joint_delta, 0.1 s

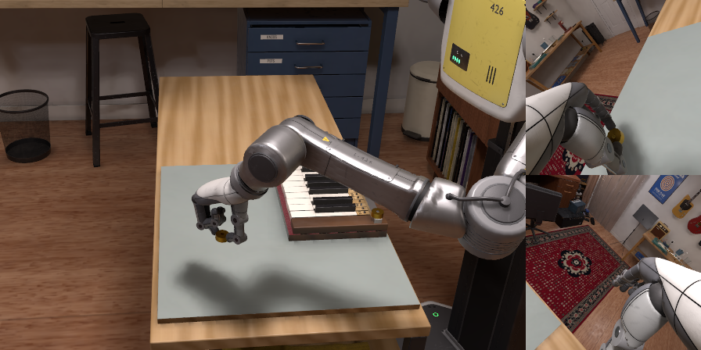R joints 92 70 -31 81 -103 110 -153, 595 -318 593, 0 0 -100, 100 0 0, 104, tips 9 -10 133, 25 112 135, 7 113 135, -11 113 131. L joints 50 38 -43 92 65 -65 -5, 721 125 100, 1 0 -100, -58 82 0, 10, tips 17 -32 122, 18 -68 124, 7 -48 68, -11 -46 61. Torso joints 785. Camera 1038 1061 810, -33 -79 -51, -93 37 3

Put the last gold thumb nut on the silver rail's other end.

R500500500500500500500500 L465496485610434478604490t500494498i501505498m500500501r500499500
